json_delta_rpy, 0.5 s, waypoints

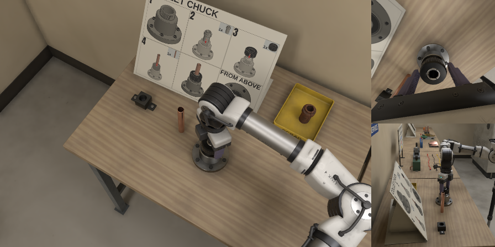R 648 261 88, 0 -1 -100, -58 -82 1, 71. Base. Camera 242 94 1040, 39 24 -89, 52 -86 -1

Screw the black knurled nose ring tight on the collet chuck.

{"arm": {"position": {"x": 0.2, "y": -0.1, "z": -0.3}, "rotation": {"roll": 0.6, "pitch": 0.1, "yaw": 51.5}}, "base": {"forward": -0.1, "left": -0.1, "turn_left": 0.0}}
